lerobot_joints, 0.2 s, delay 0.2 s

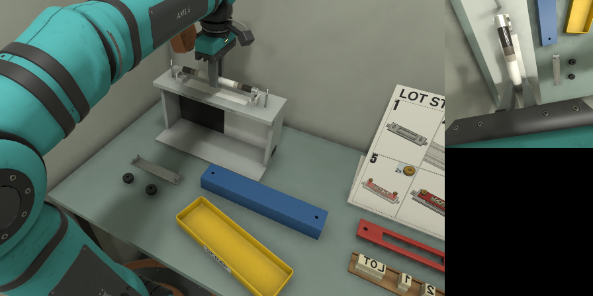R joints 3 -14 107 0 88 -85, 507 -26 224, 0 0 -100, -99 15 0, 15. Camera -112 -262 627, 68 24 -69, 34 -94 2
{"j1.pos": 3.3, "j2.pos": -14.4, "j3.pos": 106.9, "j4.pos": -0.2, "j5.pos": 87.5, "j6.pos": -84.7, "grip.pos": 13}

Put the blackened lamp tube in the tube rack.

{"j1.pos": 3.3, "j2.pos": -14.4, "j3.pos": 106.1, "j4.pos": -0.2, "j5.pos": 88.3, "j6.pos": -84.8, "grip.pos": 9}
